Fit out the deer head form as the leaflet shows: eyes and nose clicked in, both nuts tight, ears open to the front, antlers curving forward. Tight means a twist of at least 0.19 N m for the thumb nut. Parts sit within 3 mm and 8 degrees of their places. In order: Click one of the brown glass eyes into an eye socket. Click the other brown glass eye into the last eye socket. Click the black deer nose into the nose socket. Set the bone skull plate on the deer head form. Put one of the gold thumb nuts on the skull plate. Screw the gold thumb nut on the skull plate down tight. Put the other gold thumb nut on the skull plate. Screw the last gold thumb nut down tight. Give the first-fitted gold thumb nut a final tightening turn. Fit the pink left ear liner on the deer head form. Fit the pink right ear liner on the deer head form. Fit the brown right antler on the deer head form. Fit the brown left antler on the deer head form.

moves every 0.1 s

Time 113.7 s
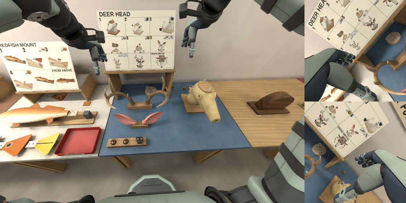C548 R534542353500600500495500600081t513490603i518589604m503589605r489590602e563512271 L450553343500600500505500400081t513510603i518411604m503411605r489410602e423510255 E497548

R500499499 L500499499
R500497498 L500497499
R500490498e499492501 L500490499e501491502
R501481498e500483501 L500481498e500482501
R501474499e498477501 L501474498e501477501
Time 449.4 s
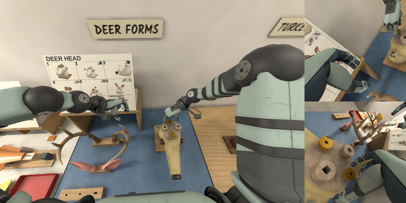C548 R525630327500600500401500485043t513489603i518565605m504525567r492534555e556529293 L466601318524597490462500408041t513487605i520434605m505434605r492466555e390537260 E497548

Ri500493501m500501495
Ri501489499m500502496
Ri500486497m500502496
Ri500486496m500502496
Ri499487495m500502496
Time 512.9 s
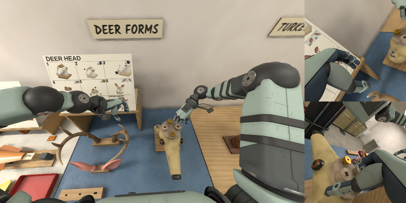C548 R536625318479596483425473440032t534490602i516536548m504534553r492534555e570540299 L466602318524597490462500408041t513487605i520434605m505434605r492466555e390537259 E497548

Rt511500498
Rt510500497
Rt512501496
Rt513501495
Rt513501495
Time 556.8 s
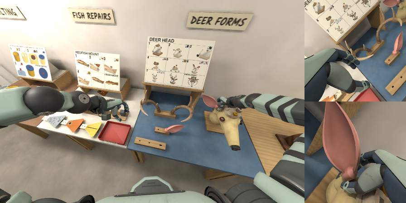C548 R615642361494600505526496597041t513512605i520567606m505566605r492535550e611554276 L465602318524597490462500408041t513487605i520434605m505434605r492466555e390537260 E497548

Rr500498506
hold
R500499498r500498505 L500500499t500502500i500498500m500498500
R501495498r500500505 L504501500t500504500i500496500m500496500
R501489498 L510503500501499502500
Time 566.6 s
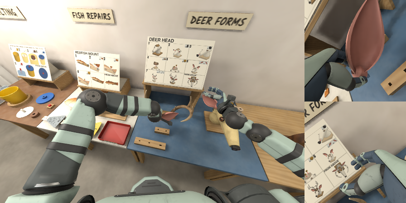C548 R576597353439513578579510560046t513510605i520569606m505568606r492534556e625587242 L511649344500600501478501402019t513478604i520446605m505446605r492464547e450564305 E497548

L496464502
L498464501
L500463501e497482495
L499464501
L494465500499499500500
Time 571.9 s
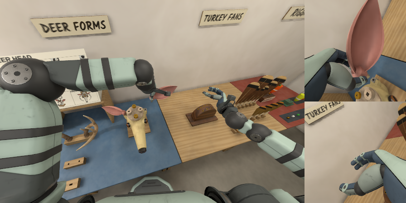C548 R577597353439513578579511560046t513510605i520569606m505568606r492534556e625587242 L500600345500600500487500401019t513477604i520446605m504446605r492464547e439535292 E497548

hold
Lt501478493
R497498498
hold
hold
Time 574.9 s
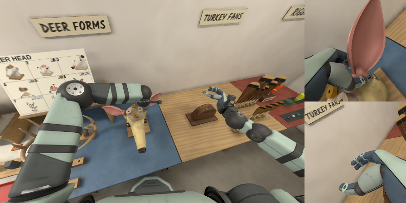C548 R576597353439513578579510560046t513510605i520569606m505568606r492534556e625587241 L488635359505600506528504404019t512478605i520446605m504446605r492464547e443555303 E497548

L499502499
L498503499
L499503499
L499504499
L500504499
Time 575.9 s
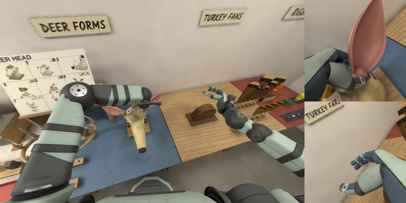C548 R576597353439513578579510560046t513510605i520569606m505568606r492534556e625587241 L488638359505600506528504404019t512478605i520447605m504446605r492464547e444557303 E497548

hold
L499501499
L498503499t503477492m501510496
L499504498
L499504498
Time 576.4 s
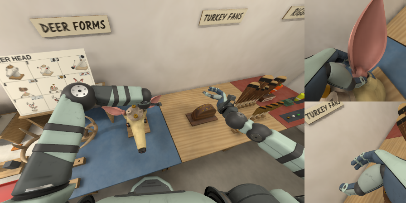C548 R576597353439513578579510560046t513510605i520569606m505568606r492534556e625587242 L488640359505600506528504404019t512478605i520447605m506446605r492464547e444558303 E497548

L500504498
L500504498
L500503499
L500503499
L500503499
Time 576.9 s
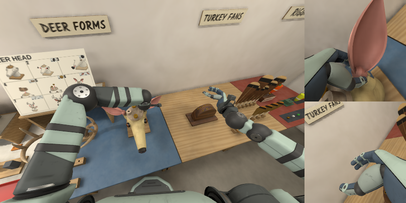C548 R576597353439513578579510560046t513510605i520569606m505568606r492534556e625587242 L488642359505600506528504404019t512478604i520446605m506445605r492464547e445559304 E497548

L500503499
hold
Lt504478493i497512496
hold
hold
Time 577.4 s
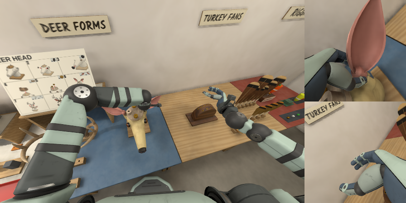C548 R577597353439513578579510560046t513510605i520569606m505568606r492534556e625587242 L488642360505600506528504404019t512478604i519446605m506445605r492464547e445560304 E497548

Lt503487497i499507498m500506498
L500501498t500499500i501501500m500501500
Lt500501500i501500500m500499500
L500500498i500499500
L500499498t500501500m500499500
L500497498i500499500
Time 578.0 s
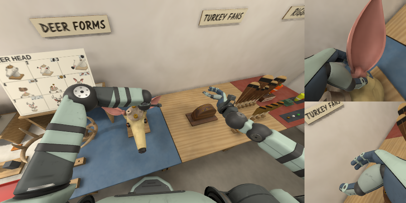C548 R576597353439514578579511560046t513510605i520569606m505568606r492534556e625587241 L488642359505600506528504404023t512479605i520445605m506443605r492464547e445559304 E497548

Lt500504500i500496500m500496500
Lt501507500i500491500m500492500r500501504
Lt501509500i500489500m500488499
Lt501508500i500491500m500491500r500501504
Lm500496500r500501504
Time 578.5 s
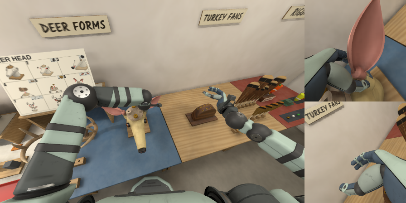C548 R576597353439513578579510560046t513510605i520569606m505568606r492534556e625587242 L488642359505600506528504404043t513488605i520434605m506432605r492465551e445559304 E497548

Lt500502500r500501504
L498498499
L499493498r500500502
L499486498r500500501
L499476498
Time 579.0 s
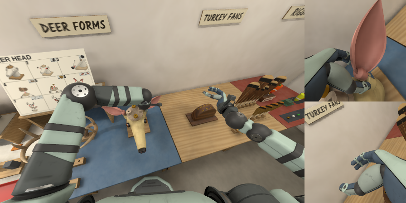C548 R576597353439513578579510560046t513510605i520569606m505568606r492534556e625587241 L488639359505600506528504404046t513490605i520432605m506431605r492466555e444557303 E497548

L499469499500499499500
L497462499501499498500e492483494
L494459498502498496500
L490462496503497494500
L487469495504496492500
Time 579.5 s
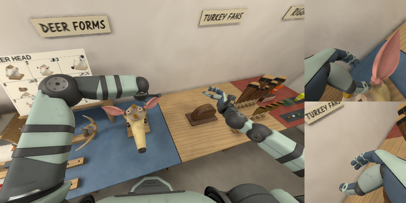C548 R576597353439513578579511560046t513510605i520569606m505568606r492534556e625587241 L487622359509599508530505405046t513490605i520432605m506431605r492466555e438548299 E497548

L484479494505494489500
L481485493506493486500
L479490492507493485500
L478491492507493485500
L480491491507493485500
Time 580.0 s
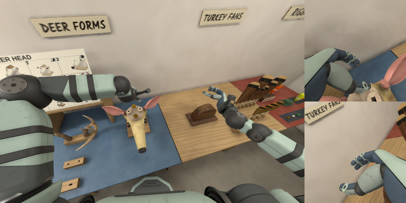C548 R576597353439513578579510560046t513510605i520569606m505568606r492534556e625587242 L478613356531593521543506410046t513490605i520432605m506431605r492466555e421546294 E497548

L480491490507493485500
L480492490507492486500
L478492491507492486500e466513485
L473493490508493485500
L467495487507493485500
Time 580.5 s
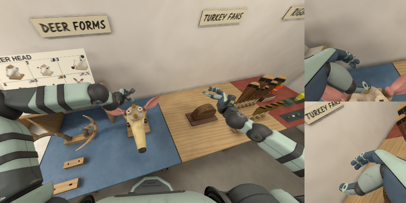C548 R577597353439513578579511560046t513510605i520569606m505568606r492534556e625587242 L467608353550578538556504417046t513490605i520432605m506431605r492466555e402551286 E497548

L461497485507493485500
L459497484507493485500
L459497484507492485500
L460497484507493485500
L460497484507493485500
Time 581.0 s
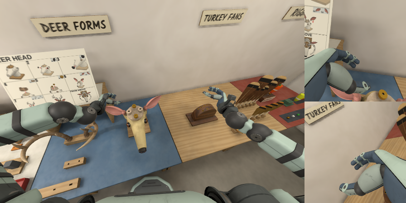C548 R577597353439513578579510560046t513510605i520569606m505568606r492534556e625587242 L448606346562557554567497426046t513490605i520432605m506431605r492466555e380564264 E497548

L460496484507493486500
L460496484507493487500
L459497484507494488500
L460497482505496492500
L461497481503498495500
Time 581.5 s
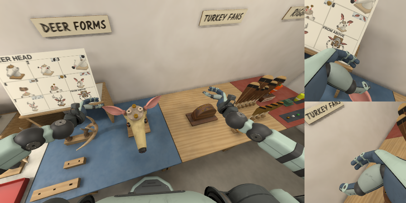C548 R577597353439513578579510560046t513510605i520569606m505568606r492534556e626587242 L427604339565536566574490433046t513490605i520432605m506431605r492466555e372578234 E497548

L461498479501499497500e503514451
L460499478501499497500
L460500479501499498500
L461501479501499498500
L464505478
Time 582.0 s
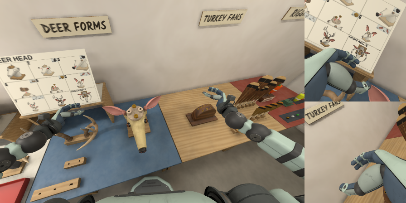C548 R577597353439514578579510560046t513510605i520569606m505568606r492534556e626587242 L406604328566532568574488434046t513490605i520432605m506431605r492466555e376586211 E497548

L467511476501499499500
L469518474
L472523474
L475523476
L479520479
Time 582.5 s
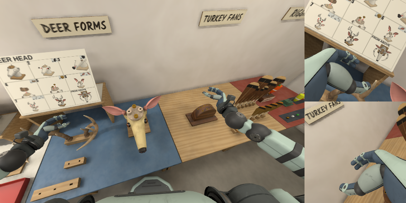C548 R577597353439513578579510560046t513510605i520569606m505568606r492534556e626586243 L392612317565531569575487435046t513490605i520432605m506431605r492466555e383591196 E497548

L484515484
L489510489
L494504494
L498501497
hold
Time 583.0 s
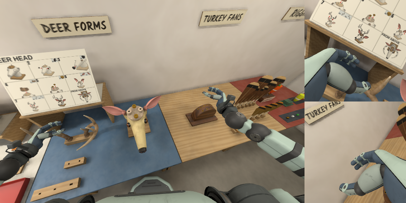C548 R577597353439514578579510560046t513510605i520569606m505568606r492534556e626586243 L385618311565531569575487435046t513490605i520432605m506431605r492466555e385591193 E497548

hold
hold
hold
L502499500
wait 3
Lt500501500i500499500m499500500
Lt500505501i499493501m499497501r500501505
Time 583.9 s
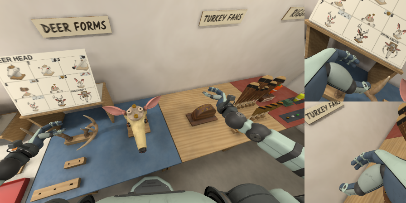C548 R577597353439514578579510560046t513510605i520569606m505568606r492534556e626586243 L386618312565531569575487435046t513490605i520432605m506431605r492466555e385591193 E497548

Lt500512500i499486501m499490501r499500521
Lt500517499i498485500m499484501r498478542
Lt500516498i498487498m498483499r498454542
Lt500510498r499446525
Lm499494499r500468507
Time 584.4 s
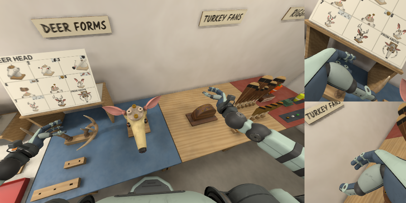C548 R577597353439514578579510560046t513510605i520569606m505568606r492534556e626586243 L386618312565531569575487435081t513508604i518414605m504414606r490438602e385591193 E497548

Lr500484498
Lr500493498
R501502499 L500501498
R501508499e500509500 L500507498e499507500
R500516499e500518500 L500516499e499516500
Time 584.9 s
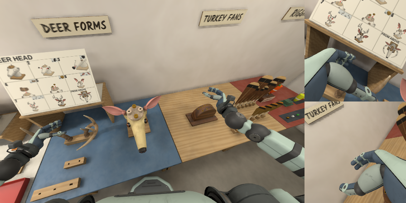C548 R577598353439513578579510560046t513510605i520569606m505568606r492534556e626587243 L386618312565531569575487435081t513511603i518412605m503410605r490411602e385592193 E497548

R499523499e500524500 L501523500r500499500e499523501
R500526499e500522501 L501527500e500524501
R501527499e500521500 L500527499e500524501
R500523499e500521500 L500522499e500522500
R500520499e500521500 L500520498e500521500
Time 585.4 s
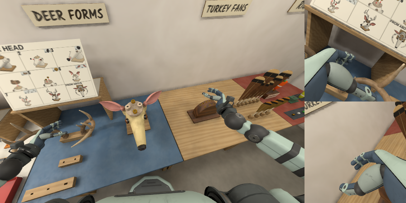C548 R577599353439514578579510560046t513510605i520569606m505568606r492534556e626586243 L386620312565531569575487435081t513511603i518412605m503410605r490410602e385591193 E497548

R500518499e500522500 L500518499e500521500
R500513499e500522499 L500513499e500519499
hold
hold
hold
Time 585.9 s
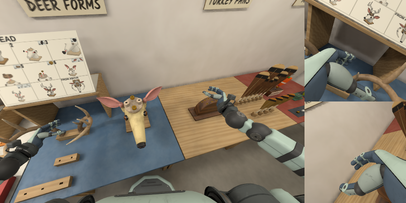C548 R577597353439513578579510560046t513510605i520569606m505568606r492534556e626586243 L386617312565531569575488435081t513511603i518412605m503410605r490410602e385591193 E497548

hold
hold
L500506499
L499513499
L498520500
